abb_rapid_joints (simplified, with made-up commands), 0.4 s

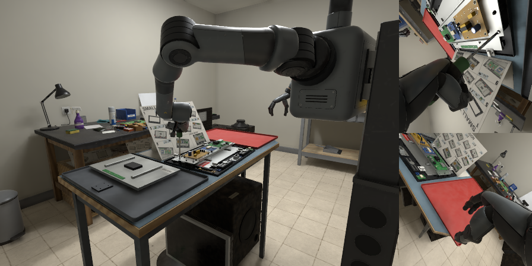R joints -34 105 2 84 -26 44 103, 470 -516 184, 0 0 -100, 84 54 0, 63, tips 16 7 123, 27 86 125, 6 86 125, -16 86 121. L joints 76 75 -104 95 -90 -11 84, 658 198 171, 97 6 -22, 3 92 39, 0, tips 23 -35 94, 25 -41 68, 6 -39 65, -13 -36 59. Torso joints 740. Base. Camera -165 803 370, 70 -68 -22, -70 -72 -1
T_ROB_R: MoveAbsJ [-34.3,104.9,1.6,83.7,-26.4,43.9,102.6], v10, fine, tool0;
T_ROB_R: g_MoveTo 62.5;
T_ROB_R: Set_thumb [16.5,7.1,123.4];
T_ROB_R: Set_index [27.1,86.0,124.7];
T_ROB_R: Set_middle [5.6,86.2,124.8];
T_ROB_R: Set_ring [-16.1,86.0,121.2];
T_ROB_L: MoveAbsJ [76.4,75.3,-104.2,95.5,-90.2,-10.7,84.0], v10, fine, tool0;
T_ROB_L: g_MoveTo 0.0;
T_ROB_L: Set_thumb [22.9,-35.1,94.1];
T_ROB_L: Set_index [24.5,-41.2,67.9];
T_ROB_L: Set_middle [5.6,-39.1,65.4];
T_ROB_L: Set_ring [-12.9,-36.1,59.0];
Set_torso [739.9];
Set_base [0.0,0.0,0.0];

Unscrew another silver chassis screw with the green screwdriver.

T_ROB_R: MoveAbsJ [-35.4,104.9,3.1,83.6,-26.9,44.3,103.1], v20, fine, tool0;
T_ROB_R: g_MoveTo 62.0;
T_ROB_R: Set_thumb [16.7,7.7,123.4];
T_ROB_R: Set_index [27.3,85.3,124.7];
T_ROB_R: Set_middle [5.6,86.8,124.6];
T_ROB_R: Set_ring [-16.3,86.0,121.2];
T_ROB_L: MoveAbsJ [81.5,73.3,-117.5,103.8,-38.2,-29.2,41.4], v150, fine, tool0;
T_ROB_L: Set_thumb [22.7,-36.1,93.7];
T_ROB_L: Set_index [24.4,-40.9,66.2];
T_ROB_L: Set_middle [5.6,-41.0,60.2];
T_ROB_L: Set_ring [-12.9,-34.4,56.3];
Set_torso [737.0];
